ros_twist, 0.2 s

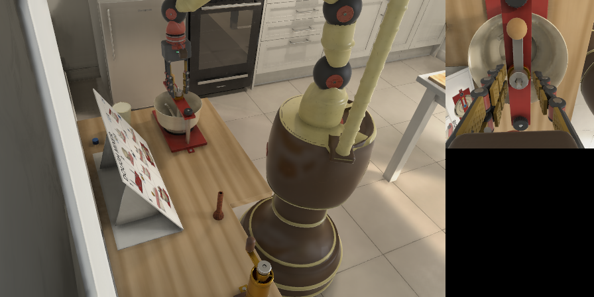R 562 30 180, -6 8 -99, -86 -50 1, 40. Base. Camera 344 1164 912, 3 -75 -66, -99 -10 7

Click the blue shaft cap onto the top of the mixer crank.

twist: {linear: {x: 0.004, y: -0.001, z: 0.087}, angular: {x: 0.01, y: -0.01, z: 0.00}}
gripper: {position: 0.040}
cmd_vel: {linear: {x: 0.000, y: 0.000}, angular: {z: 0.00}}
